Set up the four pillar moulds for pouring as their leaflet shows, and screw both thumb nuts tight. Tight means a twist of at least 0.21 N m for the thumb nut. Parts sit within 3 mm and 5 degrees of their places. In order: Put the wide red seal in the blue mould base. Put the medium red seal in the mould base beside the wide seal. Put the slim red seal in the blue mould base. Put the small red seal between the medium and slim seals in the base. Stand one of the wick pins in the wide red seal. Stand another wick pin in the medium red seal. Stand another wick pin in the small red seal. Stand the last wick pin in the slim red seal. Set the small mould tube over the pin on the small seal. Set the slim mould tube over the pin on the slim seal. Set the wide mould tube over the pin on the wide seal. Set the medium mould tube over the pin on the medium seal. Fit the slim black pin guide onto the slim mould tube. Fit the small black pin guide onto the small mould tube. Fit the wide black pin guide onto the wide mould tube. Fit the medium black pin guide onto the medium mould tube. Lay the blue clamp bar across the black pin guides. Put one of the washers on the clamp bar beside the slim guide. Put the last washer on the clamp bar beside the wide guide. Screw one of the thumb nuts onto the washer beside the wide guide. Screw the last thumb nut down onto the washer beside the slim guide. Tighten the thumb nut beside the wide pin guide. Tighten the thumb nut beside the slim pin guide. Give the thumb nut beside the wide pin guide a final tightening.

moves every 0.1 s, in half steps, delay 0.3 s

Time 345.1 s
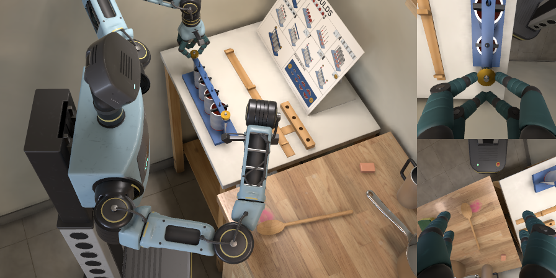C558 R530821433500600500500500600112t519434631i519566631m481566631r481434631e512796364 L486854559500600500407500463023t520519630i519480630m481495630r481505630e413774554

Li502533482
Li502533482
Li502533482
Li502533482
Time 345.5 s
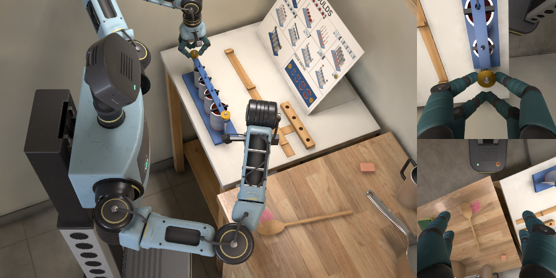C558 R530821432500600500500500600112t519434631i519566631m481566631r481434631e512796364 L487854559500600500403500475022t520519630i519481630m481495630r481505630e414774555

Lt499484494i502526488m500524485r500476484
Lt500494498i501509497m500509496r500491496
Lt500501500i500499500m500499500r500501500
Lt500503500i500497500m500497500r500503500
Lt500505500i500495500m500495500r500505500
Lt499508500i500492500m500484500r500517500
Lt499508501m500484501
Lt499502501i500499501r500514501
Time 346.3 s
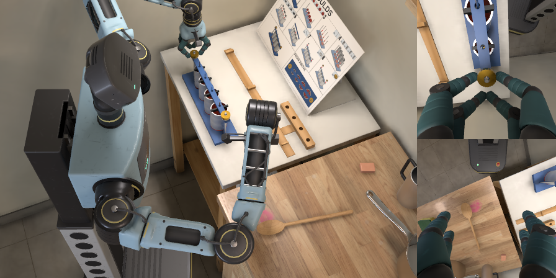C558 R530821433500600500500500600112t519434631i519566631m481566631r481434631e512795364 L487854559500600500403500476027t520522630i519479630m481493630r481507631e414774555

Lt499497501i500502501m500493500r500507500
L500498490
L502500480t500497500
L506500473m500499500r500501500
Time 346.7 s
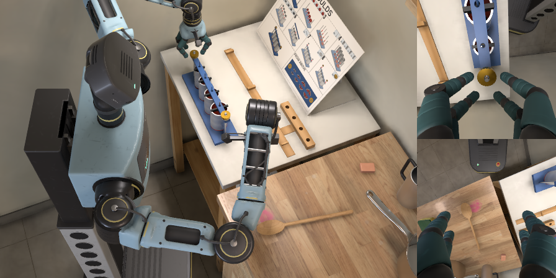C558 R530821433500600500500500600112t519434631i519566631m481566631r481434631e512796364 L487854560500600500403500476041t519530631i519472630m481478631r481522631e414774555

L507502469
hold
L501500486
hold
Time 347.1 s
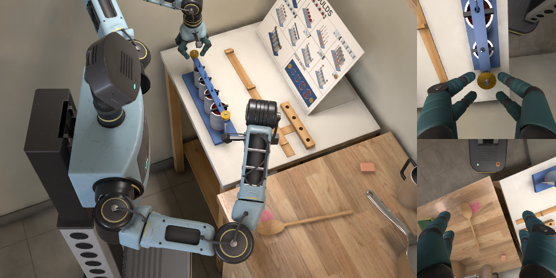C558 R530821433500600500500500600112t519434631i519566631m481566631r481434631e512796364 L487854558500600500403500476034t519525631i519475631m481475631r481525631e415774555

hold
hold
L498498498t500495500i500505500m500505500r500495500
L498498498500490498500
